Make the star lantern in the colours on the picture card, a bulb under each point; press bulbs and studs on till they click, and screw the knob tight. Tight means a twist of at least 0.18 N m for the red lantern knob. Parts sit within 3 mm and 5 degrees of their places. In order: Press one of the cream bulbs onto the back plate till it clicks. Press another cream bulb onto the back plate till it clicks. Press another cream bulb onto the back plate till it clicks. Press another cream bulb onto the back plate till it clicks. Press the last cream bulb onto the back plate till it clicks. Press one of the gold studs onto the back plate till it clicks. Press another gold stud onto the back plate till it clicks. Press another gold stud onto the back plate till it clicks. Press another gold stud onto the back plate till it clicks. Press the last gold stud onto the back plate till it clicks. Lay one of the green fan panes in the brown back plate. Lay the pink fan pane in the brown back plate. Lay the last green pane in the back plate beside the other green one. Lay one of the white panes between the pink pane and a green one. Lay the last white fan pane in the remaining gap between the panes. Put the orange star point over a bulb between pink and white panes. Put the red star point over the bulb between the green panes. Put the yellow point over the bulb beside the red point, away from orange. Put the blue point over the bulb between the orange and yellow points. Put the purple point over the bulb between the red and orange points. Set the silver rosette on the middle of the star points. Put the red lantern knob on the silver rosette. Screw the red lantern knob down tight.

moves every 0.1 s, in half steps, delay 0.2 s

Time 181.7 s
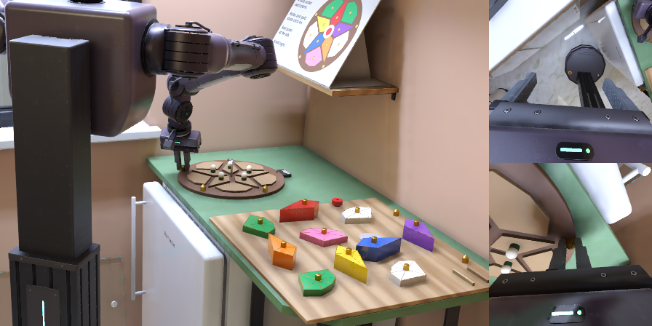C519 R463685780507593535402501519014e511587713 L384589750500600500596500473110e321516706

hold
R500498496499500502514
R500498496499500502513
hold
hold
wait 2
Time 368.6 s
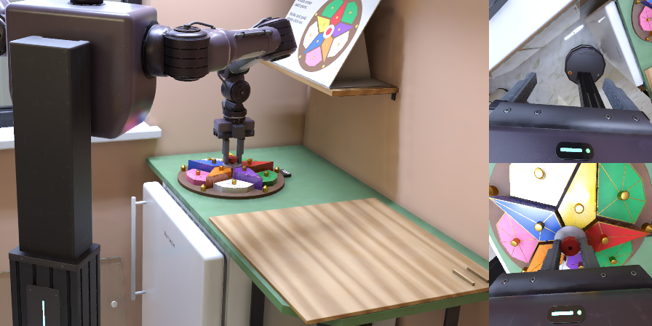C519 R499676771500600500592500538029e521574707 L384589750500600500596500473110e321517705

hold
hold
hold
R502500494
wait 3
R501500496498532499500
R503502497498564499500
R503500497500586500500
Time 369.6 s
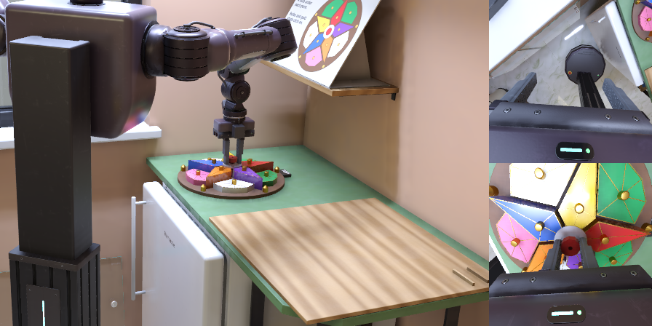C519 R499676771500600500594500535028e521574707 L384589750500600500596500473110e321517705

R504500495500600500500
R504500495500604500500
R506500496500606500500e500518500
R506500496500606500500e496500505
R506500496500606500500
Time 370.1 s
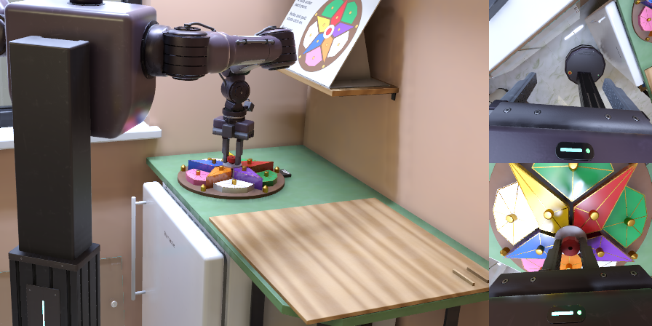C519 R499676770500600500586500450028e522580706 L384589750500600500596500473110e321517705

R506500496498608499500e495502502
R506500496498608499500
R507500494501606498500e499508502
R507500494499606497500e495500502
R507500494498606499500e494498504
